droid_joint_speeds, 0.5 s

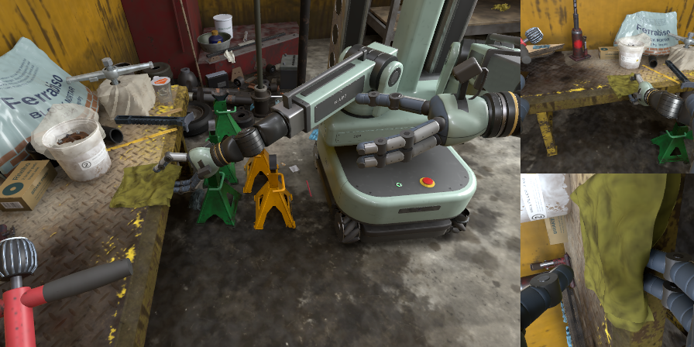R joints 56 83 32 -61 -36 -110, 298 -769 466, 0 -92 -39, 0 39 -92, 55, tips 0 -37 145, 12 35 147, -12 35 146. L joints -29 106 244 77 -81 19, 540 -370 759, -27 -95 -18, -96 28 0, 126, tips 0 75 145, 12 -74 147, -12 -74 147. Torso joints 106. Camera 916 -546 1024, -73 3 -68, 8 100 -4

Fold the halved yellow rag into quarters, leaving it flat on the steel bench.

[0.02, 0.14, 0.013, 0.34, -0.13, -0.35, 0.57, 0.000, 0.000, 0.000, 0.000, 0.000, 0.000, 0.000, 0.000, 0.000, 0.00, 0.00, 0.000, 0.00, 0.00, 0.00, 0.00, 0.000, 0.000, 0.000, 0.000, 0.000, 0.000, 0.000, 0.000, 0.000, 0.000]
